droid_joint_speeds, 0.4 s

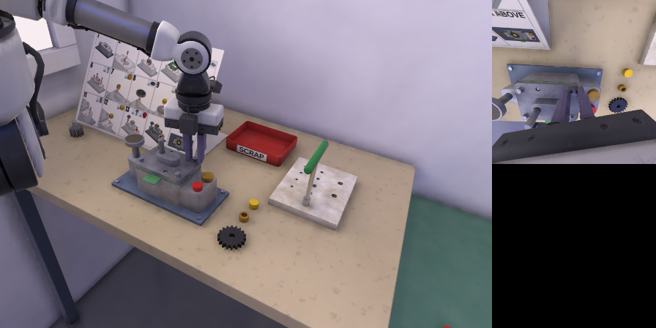R joints -65 107 101 127 82 72 -76, 622 19 100, -1 -1 -100, 29 -96 0, 16. Torso joints 676. Base. Camera 124 -336 517, 74 34 -58, 46 -88 7

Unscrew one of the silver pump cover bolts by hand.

[-0.01, -0.06, -0.03, -0.01, 0.02, 0.06, 1.16, 0.85, 0.000, 0.000, 0.000, 0.000]
